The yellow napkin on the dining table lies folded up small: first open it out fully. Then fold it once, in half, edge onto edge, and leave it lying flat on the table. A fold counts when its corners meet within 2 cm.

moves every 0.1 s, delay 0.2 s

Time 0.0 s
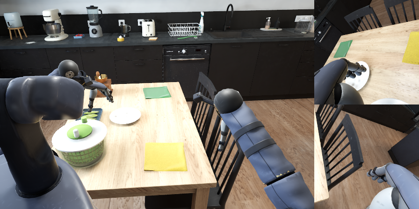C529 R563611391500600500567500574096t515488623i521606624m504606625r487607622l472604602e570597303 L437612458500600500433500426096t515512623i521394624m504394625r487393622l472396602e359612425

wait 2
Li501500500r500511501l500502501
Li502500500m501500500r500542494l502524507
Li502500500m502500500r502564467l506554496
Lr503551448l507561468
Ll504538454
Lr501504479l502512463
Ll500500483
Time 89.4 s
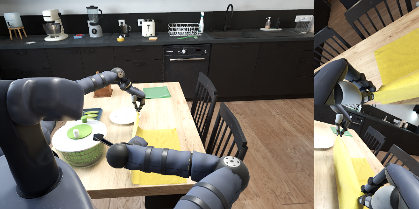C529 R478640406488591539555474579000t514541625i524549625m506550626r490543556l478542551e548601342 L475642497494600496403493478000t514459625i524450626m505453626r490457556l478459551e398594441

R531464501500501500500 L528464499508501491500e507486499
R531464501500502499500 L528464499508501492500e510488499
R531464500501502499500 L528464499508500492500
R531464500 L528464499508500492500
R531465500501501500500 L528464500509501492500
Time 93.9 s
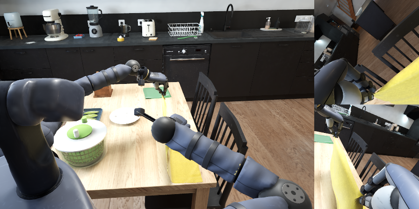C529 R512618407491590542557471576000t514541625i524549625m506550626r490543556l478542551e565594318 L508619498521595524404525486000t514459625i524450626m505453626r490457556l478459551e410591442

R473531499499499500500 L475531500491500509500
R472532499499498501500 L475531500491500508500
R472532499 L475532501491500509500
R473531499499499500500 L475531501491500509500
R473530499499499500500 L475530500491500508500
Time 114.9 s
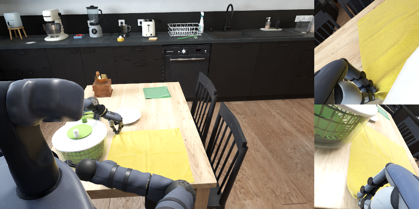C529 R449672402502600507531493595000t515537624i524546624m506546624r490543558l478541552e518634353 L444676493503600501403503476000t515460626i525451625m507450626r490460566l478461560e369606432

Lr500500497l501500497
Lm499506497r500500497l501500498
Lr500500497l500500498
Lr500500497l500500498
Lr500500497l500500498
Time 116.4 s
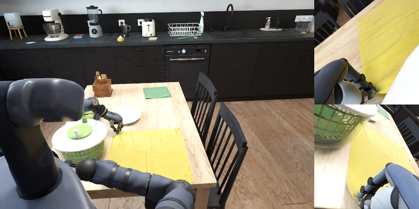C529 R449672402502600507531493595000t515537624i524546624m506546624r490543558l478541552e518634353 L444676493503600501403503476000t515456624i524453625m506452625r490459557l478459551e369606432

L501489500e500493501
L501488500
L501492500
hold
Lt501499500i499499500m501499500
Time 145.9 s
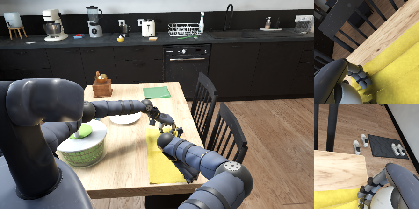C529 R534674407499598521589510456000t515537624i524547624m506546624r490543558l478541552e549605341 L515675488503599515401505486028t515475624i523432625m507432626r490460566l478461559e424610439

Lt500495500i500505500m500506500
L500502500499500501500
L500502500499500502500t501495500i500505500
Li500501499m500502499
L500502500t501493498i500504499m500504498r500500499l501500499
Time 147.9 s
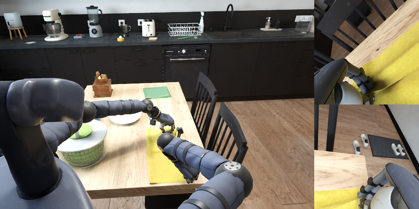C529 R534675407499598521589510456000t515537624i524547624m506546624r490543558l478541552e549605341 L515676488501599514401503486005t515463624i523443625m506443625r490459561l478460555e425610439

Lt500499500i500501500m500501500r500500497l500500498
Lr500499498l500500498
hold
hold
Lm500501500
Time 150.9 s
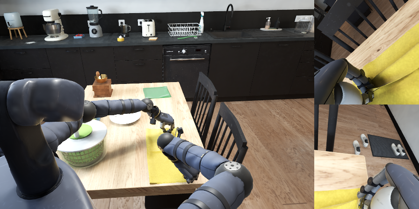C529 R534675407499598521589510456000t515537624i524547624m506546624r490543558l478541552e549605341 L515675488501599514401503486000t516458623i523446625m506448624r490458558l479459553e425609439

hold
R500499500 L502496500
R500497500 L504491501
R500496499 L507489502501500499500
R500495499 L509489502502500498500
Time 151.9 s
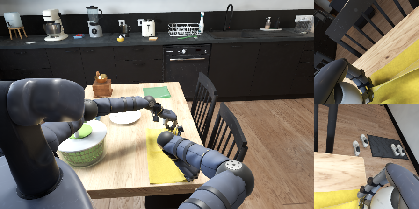C529 R534672407499598521589510456000t515537624i524547624m506546624r490543558l478541552e550603341 L520669489506598518401508485000t516458623i523446625m506448624r490458558l479459553e427608439

L503500499
hold
hold
hold
hold
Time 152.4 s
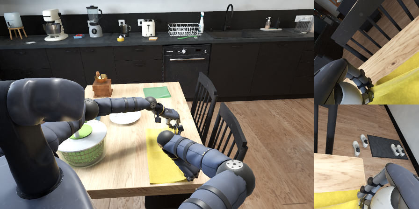C529 R534671406499598521589510456000t515537624i524547624m506546624r490543558l478541552e550603341 L524668490511597521402514485000t516458623i523446625m506448624r490458558l479459553e428607439

hold
hold
hold
hold
hold
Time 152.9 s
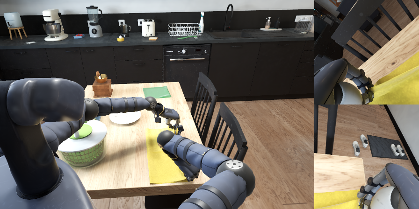C529 R534671406499598521589510456000t515537624i524547624m506546624r490543558l478541552e550603341 L524668490511597521402514485000t516458623i523446625m506448624r490458558l479459553e428607439

hold
L505502501
R500500499 L509504502
R500501499 L511506501
R500502499 L510507501
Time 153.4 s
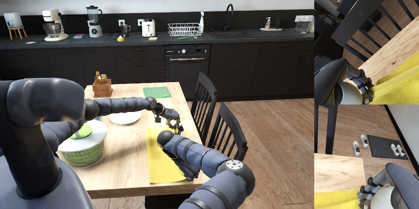C529 R534671406499598521589510456000t515537624i524547624m506546624r490543558l478541552e550603341 L524668490511597521402514485000t516458623i523446625m506448624r490458558l479459553e429607438

R500503499 L508508501
R500503499 L506510501
R501503499 L505509500
R501503500 L504507500
L502504500
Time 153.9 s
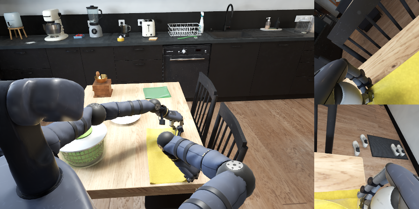C529 R534672406499598521589510456000t515537624i524547624m506546624r490543558l478541552e550603341 L529672491511597521402514485000t516458623i523446625m506448624r490458558l479459553e436611435

hold
hold
hold
hold
hold
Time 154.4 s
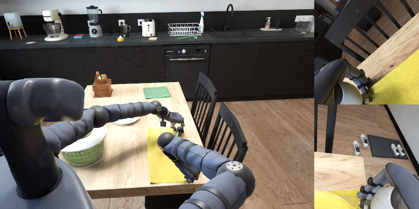C529 R534673406499598521589510456000t515537624i524547624m506546624r490543558l478541552e550604341 L530674491510597521402514485000t516458623i523446625m506448624r490458558l479459553e438613434

L500499500
hold
hold
hold
hold
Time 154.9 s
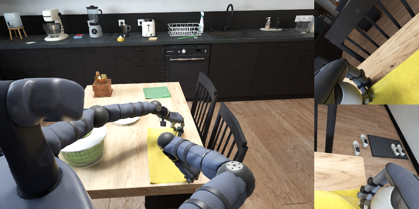C529 R534673406499598521589510456000t515537624i524547624m506546624r490543558l478541552e550604341 L530674491511597521402514485000t516458623i523446625m506448624r490458558l479459553e438613434

hold
R501500499t500504499i499499500m500501500r500499501l501499501 L500499500t500499500i500501500m499500500r500500501l500500501
R502500498t500496500i501509502m500511501r500498503l500500502 Lt499506501i501495500m500494501r500501502
R502500498t500488500i500520501m500521501r500500504l500499504 L500498500t499514501i501488500m500486501r500502507l500501505
R502500499t500485500i500521500m500517500r500500504l501497504 Lt499516501i500486500m501485501r499501505
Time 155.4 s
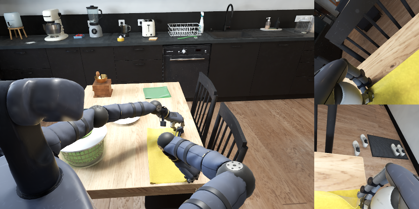C529 R535673406499598521589510456000t515537624i524547625m506547624r490542558l478541552e550604340 L530674491510597521402514485000t516458623i523446625m506448624r490458558l479459553e438613434

R503500499i500516499m500515500r500500504l501498505
R503501499i500509499r500500502l501499503 L500499500i500496500r500500502l500500502
R503501498r500500502 L500498500m500499500
Rl500500501 L500497500r500500502
R502500499r500499501 L499495500r500500501l501500501
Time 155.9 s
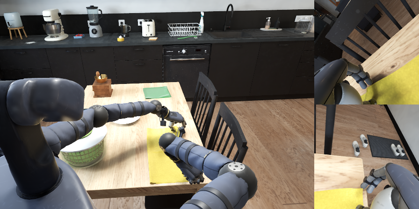C529 R536673405499598521589510456032t515523624i524570626m506570625r490541564l479539559e551604339 L530673491510597521402514485028t515474624i524432625m507432626r490459564l478460558e438613434

R502500499r500499501 L498492500
R503500498 L497488500
R502500498 L496485499
R502500499 L495482499
R501500499 L494483500
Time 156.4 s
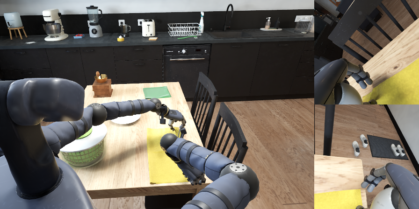C529 R537674405499598521589510456034t515522624i524571625m506571625r490540566l479539559e552604339 L529670491510597521402514485028t515475624i524432625m507432626r490459566l479461559e436610435

L497489500
hold
hold
hold
hold
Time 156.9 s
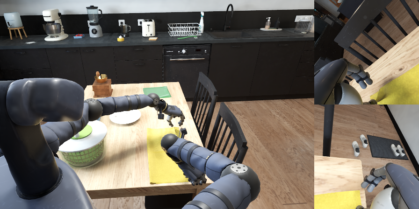C529 R538674404499598521589510456034t515522624i524571625m506571625r490540566l479539559e552604338 L527663491511597521402514485028t515475624i524432625m507432626r490459566l479460559e432607437

hold
R500489499 L498490498
R501478499 L496479497e489482504
R503469497 L492468496e484478506
R505465493 L488463495e480477507
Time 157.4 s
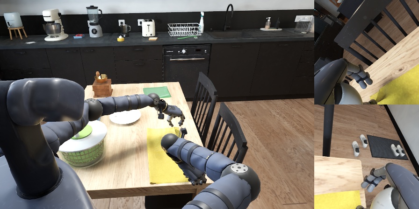C529 R538672404499598521589510456034t515522624i524571625m506571625r490540566l479539559e552603338 L527662491510597521402514485028t515475624i524432625m507432626r490459566l479460559e432606438

R507463488e509470487 L484462494
R508464481e509460483 L480463494
R509468474e510459477 L476466494
R510472469e509459473 L474469494
R511476465e511469468 L474473494
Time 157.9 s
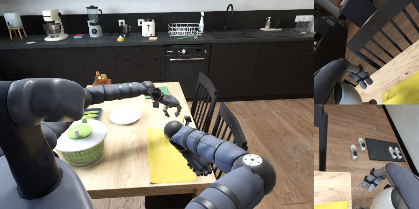C529 R541654399499598521589510456034t515522624i524571625m506571625r490540566l479539559e556589332 L520644488511597521402514485028t515475624i524432625m507432626r490459566l479460559e420594441

R510480466 L475478495
R507489478 L484487497
hold
hold
hold
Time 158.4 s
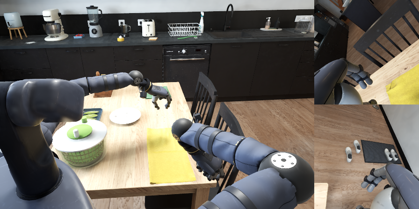C529 R546642383499598522589510456034t515522624i524571625m506571625r490540566l479539559e562575317 L508631485511597522402514484028t515475624i524432625m507432626r490459566l479460559e406587441

hold
hold
R500499499
L500500500
hold
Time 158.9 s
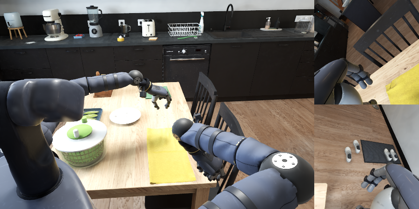C529 R546643383499598521589510456034t515522624i524571625m506571625r490540566l479539559e562575317 L508631485511597521402514485028t515475624i524432625m507432626r490459566l479460559e406587441

hold
hold
hold
hold
hold
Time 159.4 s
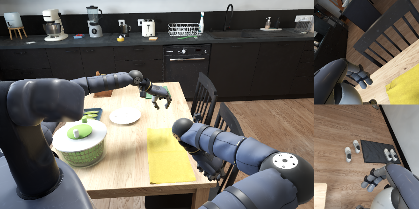C529 R546642383499598521589510456034t515522624i524571625m506571625r490540566l479539559e562575317 L508631485511597521402514485028t515475624i524432625m507432626r490459566l479460559e406587441

hold
hold
hold
hold
hold
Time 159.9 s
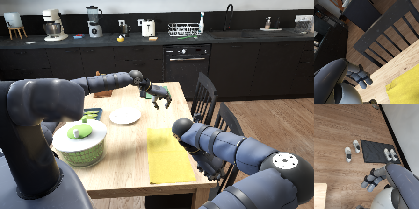C529 R546642383499598521589510456034t515522624i524571625m506571625r490540566l479539559e562575317 L508631485511597521402514485028t515475624i524432625m507432626r490459566l479460559e406587441

hold
hold
hold
hold
hold
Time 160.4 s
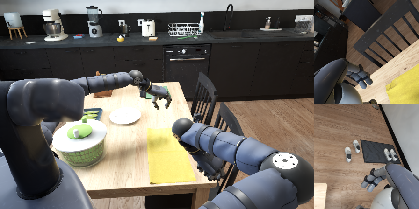C529 R546642383499598521589510456034t515522624i524571625m506571625r490540566l479539559e562575317 L508631485511597521402514485028t515475624i524432625m507432626r490459566l479460559e406587441

done
